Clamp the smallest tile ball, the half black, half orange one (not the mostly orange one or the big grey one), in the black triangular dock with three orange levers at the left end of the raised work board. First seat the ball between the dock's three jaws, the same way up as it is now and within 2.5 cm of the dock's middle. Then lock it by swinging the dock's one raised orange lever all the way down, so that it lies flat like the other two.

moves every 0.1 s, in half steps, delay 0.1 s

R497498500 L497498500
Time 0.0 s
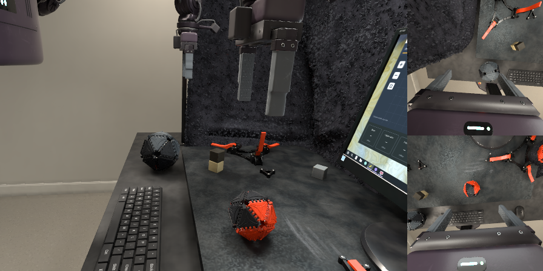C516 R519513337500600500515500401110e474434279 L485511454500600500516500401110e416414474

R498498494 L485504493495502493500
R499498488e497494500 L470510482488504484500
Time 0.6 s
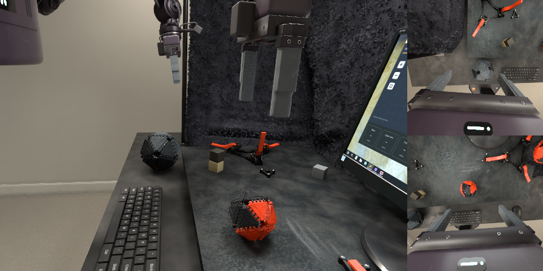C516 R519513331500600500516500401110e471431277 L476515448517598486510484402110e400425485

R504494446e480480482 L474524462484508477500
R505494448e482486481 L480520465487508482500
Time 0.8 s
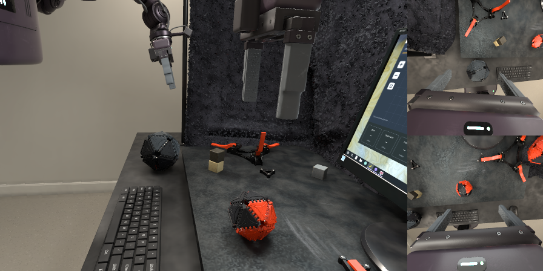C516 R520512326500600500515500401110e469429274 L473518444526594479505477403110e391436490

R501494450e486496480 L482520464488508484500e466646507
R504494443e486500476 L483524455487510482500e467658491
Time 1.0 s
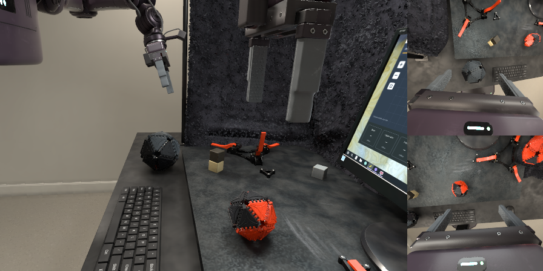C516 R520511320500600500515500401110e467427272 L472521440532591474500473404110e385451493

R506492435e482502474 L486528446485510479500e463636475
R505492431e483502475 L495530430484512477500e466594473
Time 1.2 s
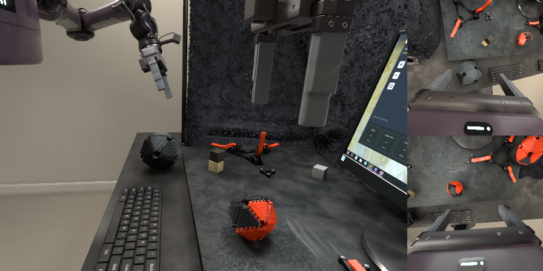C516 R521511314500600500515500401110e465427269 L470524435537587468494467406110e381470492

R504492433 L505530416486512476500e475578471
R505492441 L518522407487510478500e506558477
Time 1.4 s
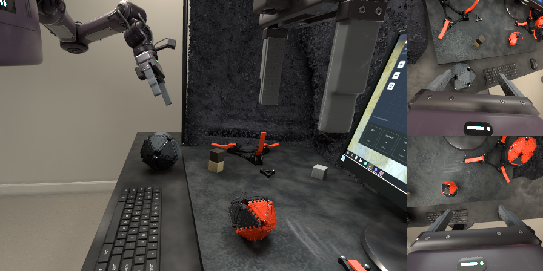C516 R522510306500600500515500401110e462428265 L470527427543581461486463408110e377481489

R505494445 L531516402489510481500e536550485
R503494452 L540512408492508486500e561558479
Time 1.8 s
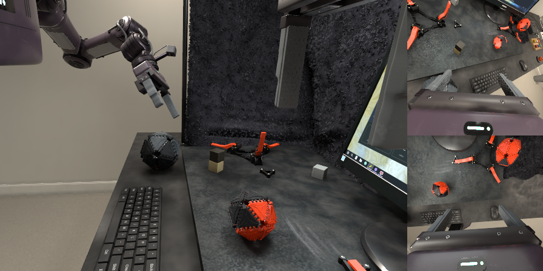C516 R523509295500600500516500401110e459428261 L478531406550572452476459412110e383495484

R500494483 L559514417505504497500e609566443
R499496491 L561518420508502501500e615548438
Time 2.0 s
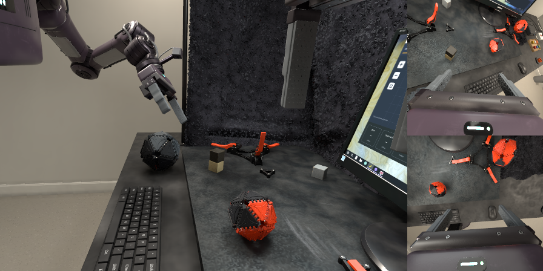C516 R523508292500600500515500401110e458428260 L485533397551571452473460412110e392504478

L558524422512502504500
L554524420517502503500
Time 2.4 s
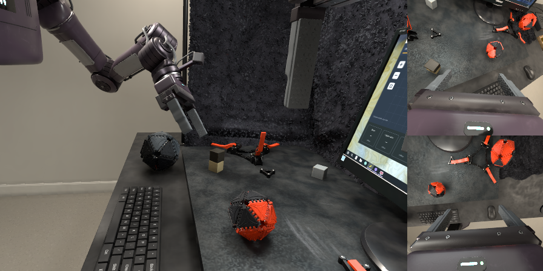C516 R524508291500600500515500401110e458428259 L498538379548577459473469409110e416513463

L548516419521502505500
L547512418521500505500
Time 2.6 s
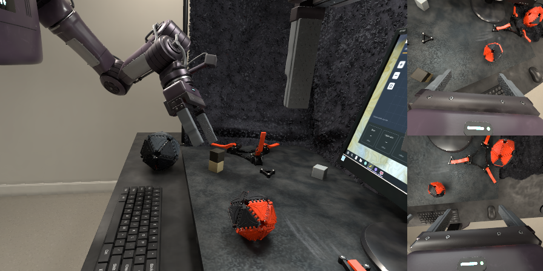C516 R524508291500600500515500401110e457428259 L504540370546581465472476407110e428513453

L543510416522500504500
L539508416523500501500
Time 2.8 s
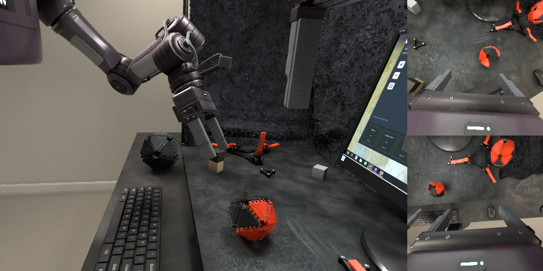C516 R524508291500600500515500401110e457428259 L510542361545585472473483405110e438511442

L538508419521500502500
L530510432518500502500
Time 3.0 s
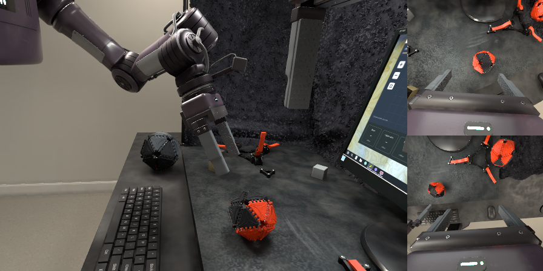C516 R524508291500600500515500401110e457428259 L514543351544588480472492404110e446507431

L523512449514500500500e522476433
L510508473
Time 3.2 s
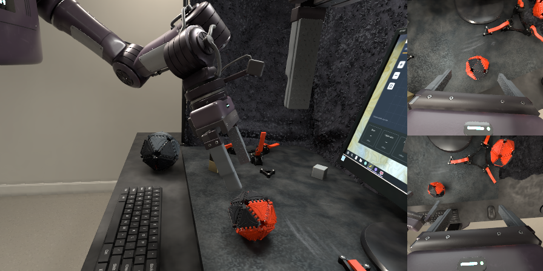C516 R524508291500600500515500401110e457428259 L518545344543589486472498404110e451503420

hold
hold
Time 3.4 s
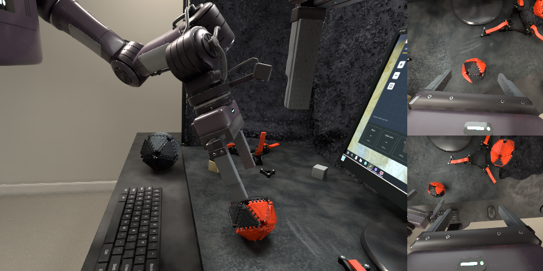C516 R524508291500600500515500401110e457428259 L519546341543589488472500404110e452502415

L498500504500500500500
hold
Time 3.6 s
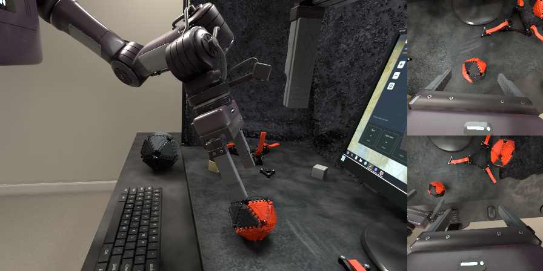C516 R523508292500600500515500401110e457428259 L519546342543589487472500404110e452502416

hold
hold
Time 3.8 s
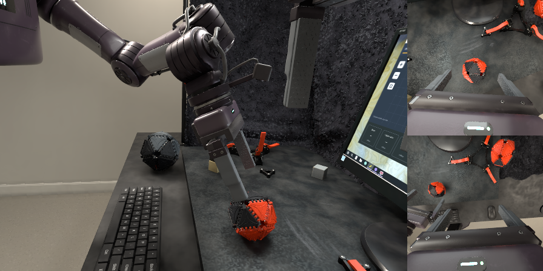C516 R524508291500600500515500401110e457428259 L519546342543589488472500404110e452501415

hold
R495498503 L496496505
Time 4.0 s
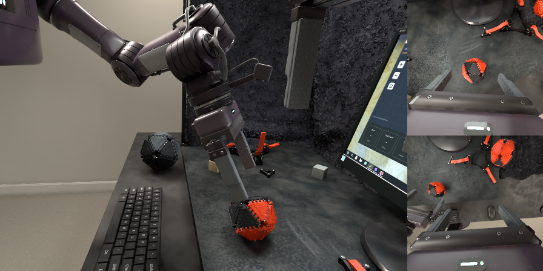C516 R524508291500600500515500401110e457428259 L519546342543589488472500404110e452501415

R493496505 L493496505
hold
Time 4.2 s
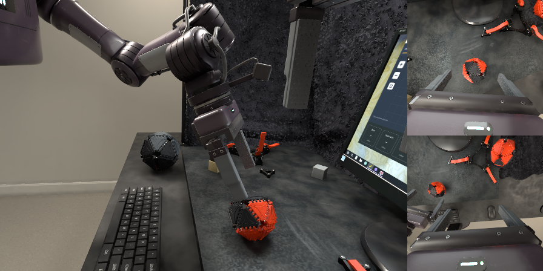C516 R523508291500600500515500401110e457428259 L519545342543589488472500404110e452502416

hold
hold
L506524501
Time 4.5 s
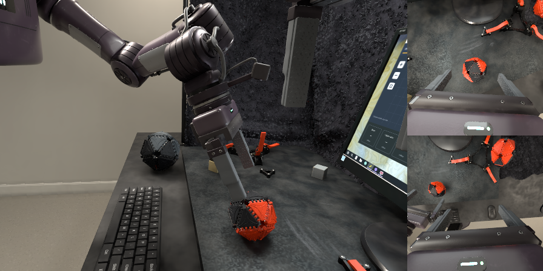C516 R523508292500600500515500401110e457428259 L518546342543589488472500404110e452502416

L510548500500498500500
L510556500
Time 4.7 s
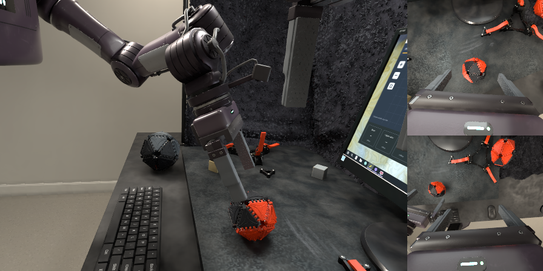C516 R523508292500600500515500401110e457428259 L519548342543589488472500404110e452502416

L509552499499498498500
L507542500
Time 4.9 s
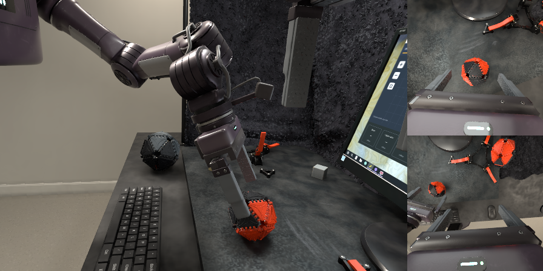C516 R523508292500600500515500401110e457428259 L521554342543589488473500404110e451502417

L506530501499500498490
L503520500
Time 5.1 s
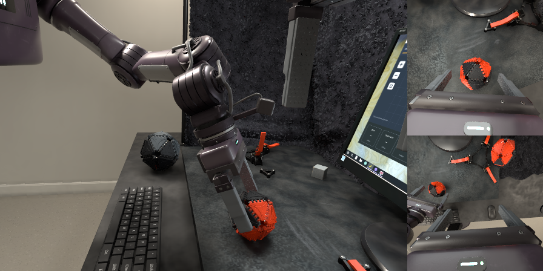C516 R523508292500600500515500401110e457428259 L522559342544589488474500403110e451503417

L503514500
L501508502
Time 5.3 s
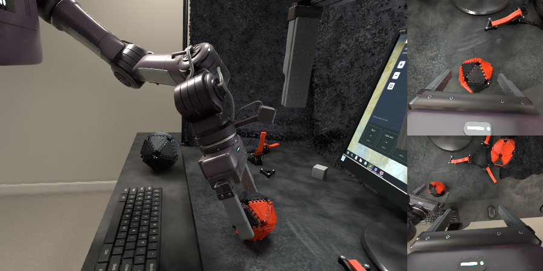C516 R523508292500600500515500401110e457428259 L523562341544589488474500403105e451503417

hold
L497498502
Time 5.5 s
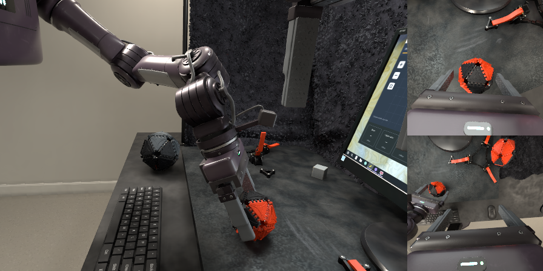C516 R523508292500600500515500401110e457428259 L523563341544589488474500404100e451503417

L497498502500500500460
L497498502500500500460
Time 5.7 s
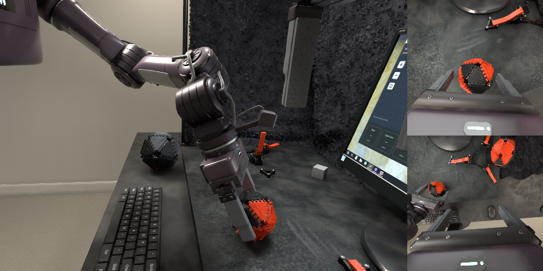C516 R523508292500600500515500401110e457428259 L523563341544589488474500404100e451503417

L498498501500500500460
L498498501500500500490
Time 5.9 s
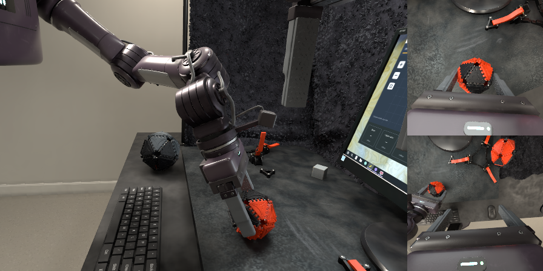C516 R523508292500600500515500401110e457428259 L523563341544589488474500404079e451503417

L498496501500500500490
L497496502500500500490
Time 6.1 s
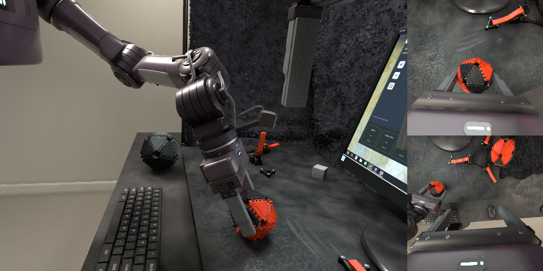C516 R523508292500600500515500401110e457428259 L523563341544589488474500404078e451503417

hold
hold
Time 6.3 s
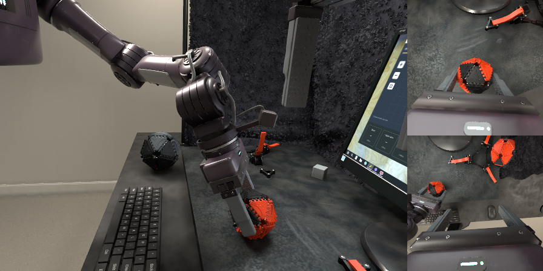C516 R523508292500600500515500401110e457428259 L523563341544589488474500404078e451503417

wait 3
L498474501
L498450501
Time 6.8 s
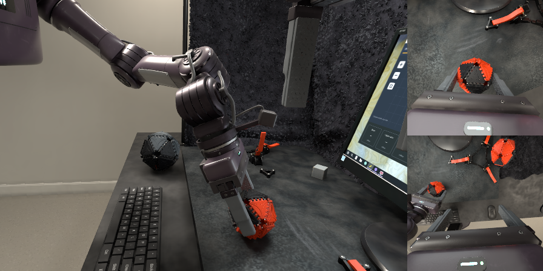C516 R523508292500600500515500401110e457428259 L523563341544589488474500404078e451503417

L498442501e511484492
L500446503
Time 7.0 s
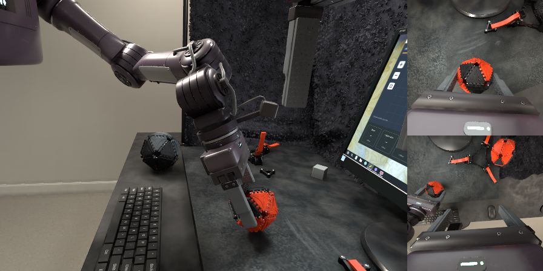C516 R523508292500600500515500401110e457428259 L523558342544589488474500404078e451502417

L500466503
hold
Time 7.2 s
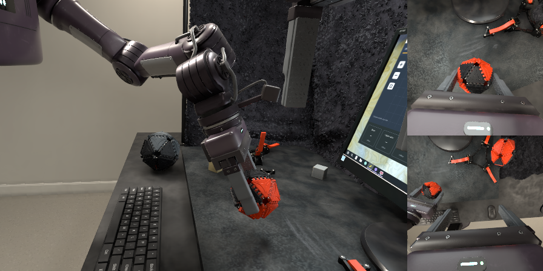C516 R523508292500600500515500401110e457428259 L523552342544589488474500404078e452501416

hold
L501492536
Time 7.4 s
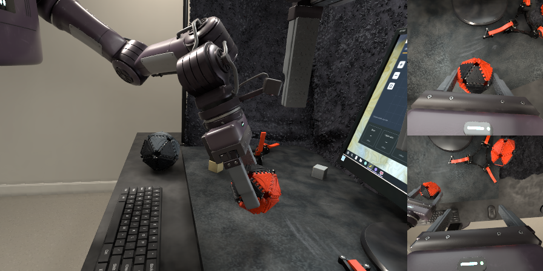C516 R523508292500600500515500401110e457428259 L523551342544589488474500404078e453501416

L503486571500502500500
L504478593498504501500
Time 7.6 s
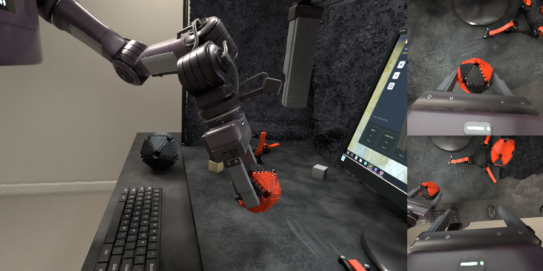C516 R523508291500600500515500401110e457428259 L524550344544589489474501404078e452501418

L508470597
L510466598500504500500e497490561
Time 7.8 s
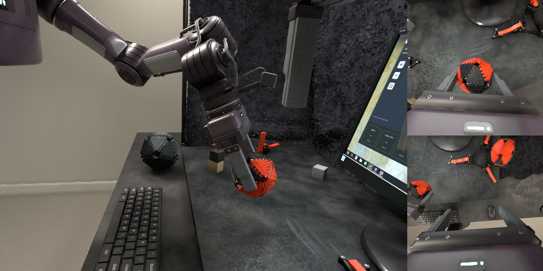C516 R523508292500600500515500401110e457428259 L524548354544589487472500404078e451502425

L510466598e496486564
L512466597500504500500e497476566
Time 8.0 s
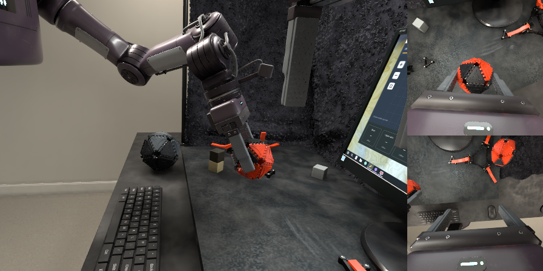C516 R523508292500600500516500401110e457428259 L525545365543589487471500404078e450502432

L512468594500504500500e502458572
L515468594500504500500e502442579
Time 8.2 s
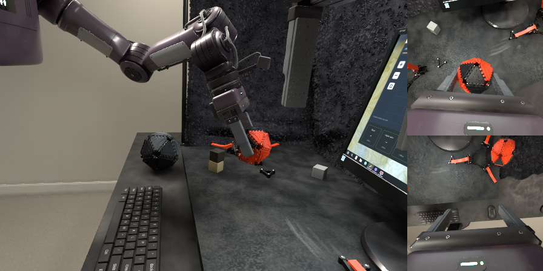C516 R523508292500600500515500401110e457428259 L527541375543589486470500405078e450500440

L515472597500504500500e498436580
L516474599500504500500e491434575
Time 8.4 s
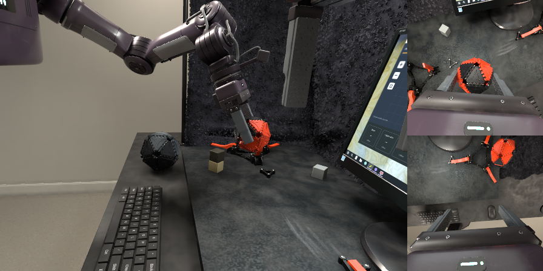C516 R523508292500600500515500401110e457428259 L529538386543589486468500405078e449494449

L517476601500504500500e484444565
L518480602500504500500e480466548
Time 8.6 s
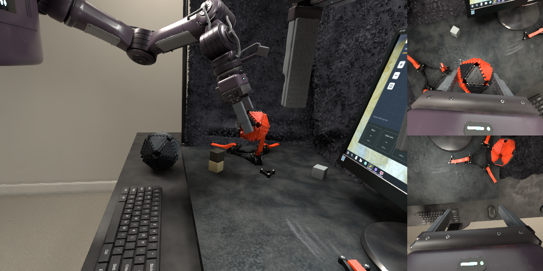C516 R523508292500600500515500401110e457428259 L531535397543589485467500406078e448487458

L518490602500504500500e476482539
L520502601500504500500
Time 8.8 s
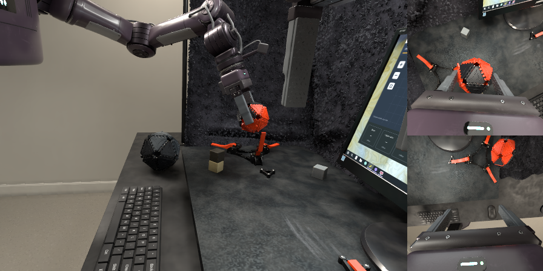C516 R523508292500600500515500401110e457428259 L533533408542589484465500406078e445482464

L519516599500504500500
L518536588
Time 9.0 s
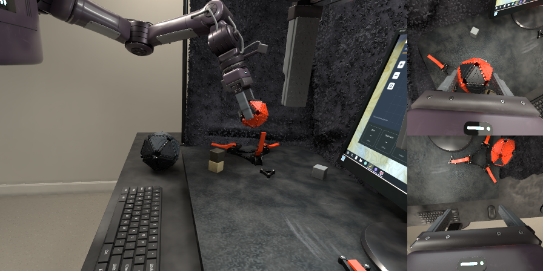C516 R523508292500600500515500401110e457428259 L535533419542589483463500407078e443481468

L517552573500502500500
L513554550
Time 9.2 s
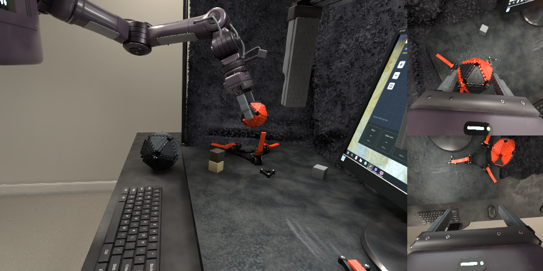C516 R523508292500600500515500401110e457428259 L537537429542589483462500407078e440481470

L506546530500502497500
L502526513
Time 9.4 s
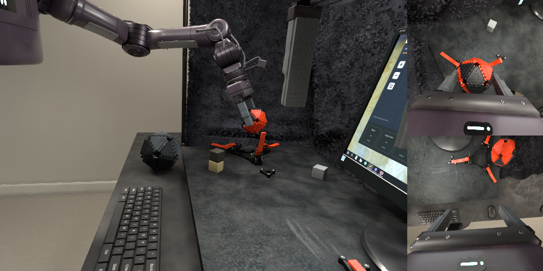C516 R523508292500600500515500401110e457428259 L539543435541589482462499408078e440483470

hold
hold
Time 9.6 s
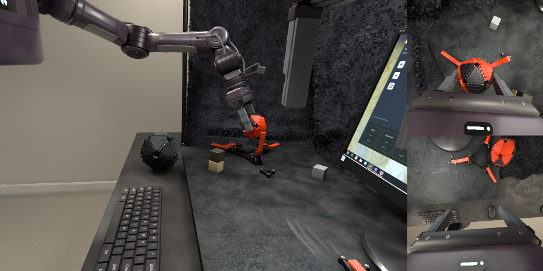C516 R523508292500600500515500401110e457428259 L540547436542589482461500408078e439484470

hold
hold
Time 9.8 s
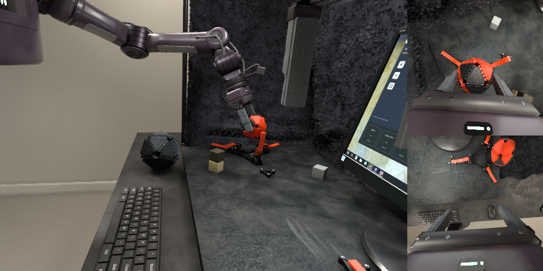C516 R523508292500600500515500401110e457428259 L540547436542589482461500408078e439484470

hold
L499498498
hold
